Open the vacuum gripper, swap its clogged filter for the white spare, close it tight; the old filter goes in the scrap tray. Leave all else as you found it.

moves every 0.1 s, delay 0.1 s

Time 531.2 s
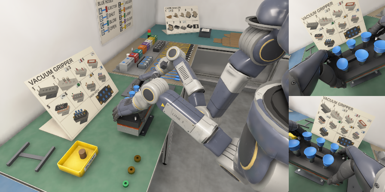C535 R500625429486594470406496533091t515494625i521600626m504599626r488599622l472596607e558614376 L487627392507597523595500468091t515504625i521398625m504399626r488398622l472401605e564605324

R501501499 L500502498t501462500m500517500r500509501
R501501499 L500502498
hold
hold
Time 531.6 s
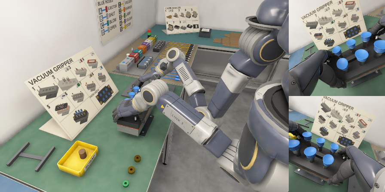C535 R499627429486594470406496533091t515494625i521600626m504599626r488599622l472596607e559614376 L487628392507597523595500468091t515505624i521398625m504399626r488398622l472401605e564605323

R502500499 L501500498
R502501499 L501501498
hold
hold
hold
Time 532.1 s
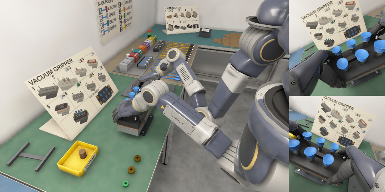C535 R499627429485594471406496533091t515494625i521601626m504599626r488599622l472596607e559614376 L487628392507597524595501468091t515504625i521398625m504399626r488398622l472401605e564605323

Rt498525502i500486502m501491500r500495501 L501501499t500481502i500508502m500508501r500505501
Rt499500500i500499500m500500501r500500501 Lt500499500i500500501m500500501r500500501
Rt500499500i500501500m500501500r500501500l500501499 Lt500501500i500499500m500499500r500498500l500498499
Rt500498500i500502500m500502500r500502500l500503499 Lt500502500i500499500m500498500r500497500l500497498
Rt500498499i500502499m500503499r500503500l500504498 Lt500502500i499500500m500496499r500496499l500496497
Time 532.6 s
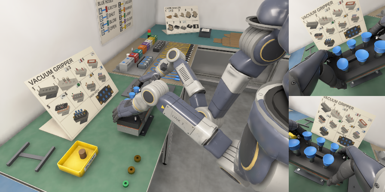C535 R500627429485595471406496533096t515491624i521603625m504602626r488601622l472596606e559614376 L487628392507597524595501468096t515508624i522394624m504397626r488397622l472400604e564605323

Rt500494497i500508496m500508497r500510497l500509495 Lt500506498i499495497m500492496r500493497l500492495
Rt500490495i500514493m500509496r500510496l500511493 Lt500511495i499492495m500491496r500492496l500489493
Rt500492496i500515491m500507497l500508495 Li499493494m500495497r500495497
Rt500496498i500507495l500505497 Lt500505497i499494494m500498499l500498499
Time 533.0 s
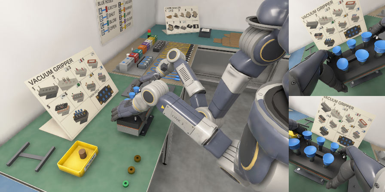C535 R500627429485595471406496533096t515483620i521611622m504610623r488611619l472607600e559615376 L487628392507597523595501468096t516517621i521389622m504388622r487388619l472389598e564605323

Ri500498500 Li500498498l500502501
Ri500496502 Lt500499500i501501501
R500499499i500497502
L500499499
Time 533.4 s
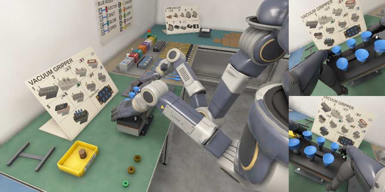C535 R500627429485595471406496533096t515481619i521613620m504612622r488613618l472610598e559615376 L487629392508597523595500468096t516518619i521387620m504388622r487387618l472390598e564605323

L500499498i500501501
hold
hold
hold
R501494500 L500494498e502496505
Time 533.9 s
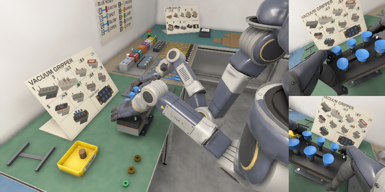C535 R500627429485595471406496533096t515481619i521612620m504612622r488613618l472610598e559614376 L487628392508597523595500468096t516518619i521388621m504388622r487387618l472390598e564605323

R502488501 L499489496
R502486502 L499487496
R501487501 L499487496
R501488502e487494503 L500488496
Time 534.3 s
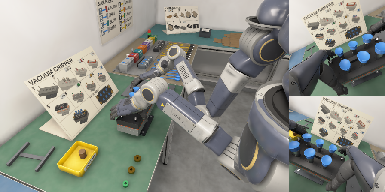C535 R500623430485594471406496533096t515481619i521612620m504612622r488613618l472610598e556613377 L486625391508597523595500468096t516518619i521388621m504388622r487387618l472390598e565604325

R502487503 L499487495
R505486508502500499500 L497485489498501501500
R509485514505500497500 L496484482496501502500
R510485516506500496500 L496484478495501501500
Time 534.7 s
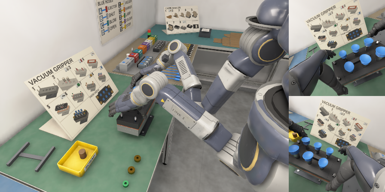C535 R501618433486595472406496533096t515481619i521612620m504612622r488613618l472610598e551611379 L485619388507597522595500468096t516518619i521388621m504388622r487387618l472390598e564603327

R510485516506500497500 L496484478496501501500
R510485516507500497500 L495484479496501502500
R510486515506500497500 L495485480496501501500
R506491509504500498500 L498491487497501500500
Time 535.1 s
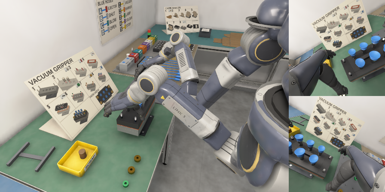C535 R506612441491598481406497533096t515481619i521612620m504612622r488613618l472610598e546608385 L483612379505599515594500466096t516518619i521388621m504388622r487387618l472390598e563602328

hold
hold
L500499499
hold
R501499499
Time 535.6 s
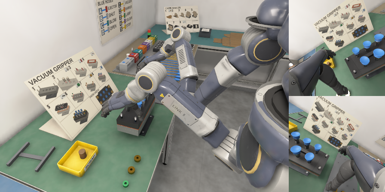C535 R507610444493599485406498533096t515481619i521612620m504612622r488613618l472610598e545607388 L482610376505599513594500466096t516518619i521388621m504388622r487387618l472390598e562601329

hold
Rt500502501i501498501r500492502l500498501
Rt500504503i502496503m501498502r500459499l501478509
Rt500506503i502494503m502495502r501433474l505446501
Rm502495503r502444453l507435473
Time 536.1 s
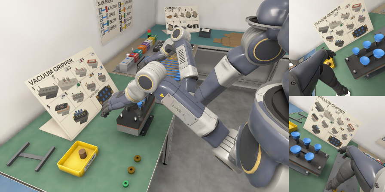C535 R507610444493599485406498533096t515483621i523610622m505611623r488583620l473595606e545607388 L482610376505599513594500466096t516518619i521388621m504388622r487387618l472390598e562601329

Rt500503501r501473453l505457454
Rl502485466
Rm500499500
Rl501500498
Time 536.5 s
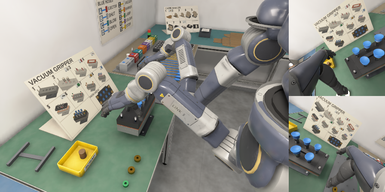C535 R507610444493599485406498533096t515487623i523602626m506607626r490540568l479538564e545607388 L482610376505599513594500466096t516518619i521388621m504388622r487387618l472390598e562601329

Rr500500499l501500498
Lt500499501i500501501m500501501r500506502l500501501
Rl500500498 Lt500497502i501504502m501503501r500530501l500516508
Lt500495503i502505503m502505503r501562480l504551504
Rl500500499 Lt500495503i502505503m502505503r502562456l507567477
Rl500501499 Lr502535452l505547457
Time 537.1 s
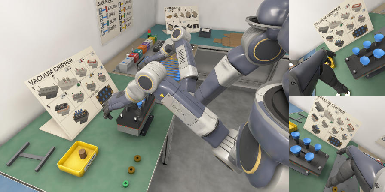C535 R507610444493599485406498533096t515488623i523602626m506606625r490540567l479538561e545607388 L482610376505599513594500466096t515516621i522391623m505391623r487425616l473414607e562601329

Lr501509470l502517461
Rl500501499 Ll500502484
Lr501500496l501500497
R502500501t500511502i501498500m500495500 L501501496500500501500t500495501i500508501m500505500l501500497
